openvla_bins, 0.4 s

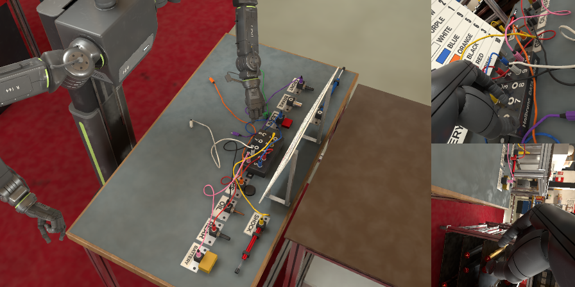R -468 276 1375, 16 98 12, 98 -17 10, 12, tips 13 22 105, 13 57 105, 6 36 62, -8 34 56, -18 33 50. L 132 -91 1718, 6 73 68, -19 -66 73, 11, tips 13 -23 105, 13 -56 106, 5 -37 62, -8 -34 55, -18 -33 50. Base. Camera 1381, -3 -63 -78

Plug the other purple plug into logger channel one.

128 129 130 128 128 128 40 128 128 128 128 128 128 128 128 128 128 128 128 128 128 128 107 135 136 144 163 172 34 128 128 128 128 128 128 128 128 128 128 128 128 128 128 128 128 128 128
